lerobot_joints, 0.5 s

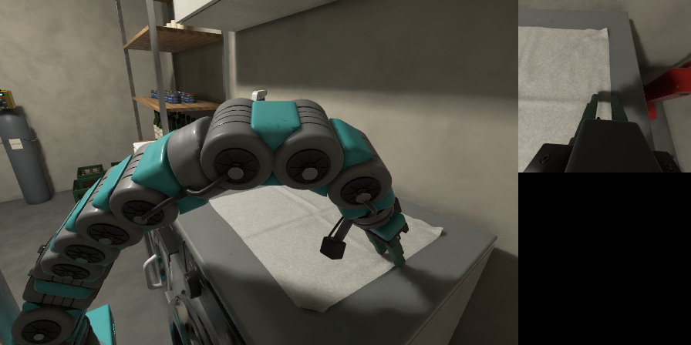R joints 17 11 13 6 -4 29 -33, 620 -390 870, 59 -7 -80, -12 -99 0, 24. Torso joints 214. Camera 233 -537 1155, 53 77 -37, 83 -56 2
{"j1.pos": 17.2, "j2.pos": 10.6, "j3.pos": 13.4, "j4.pos": 6.0, "j5.pos": -4.0, "j6.pos": 29.5, "j7.pos": -32.7, "grip.pos": 30, "t1.pos": 214.0}

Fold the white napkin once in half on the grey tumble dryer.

{"j1.pos": 17.4, "j2.pos": 10.3, "j3.pos": 13.5, "j4.pos": 6.8, "j5.pos": -4.4, "j6.pos": 28.7, "j7.pos": -32.7, "grip.pos": 30, "t1.pos": 213.9}
